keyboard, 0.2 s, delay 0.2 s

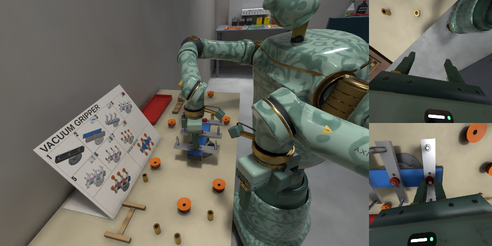R 9 460 557, -1 100 1, -7 1 -100, 19. L 140 384 268, 0 100 1, 93 0 38, 74. Base. Camera 566, -4 55 83, 100 7 0

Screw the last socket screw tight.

R> x19
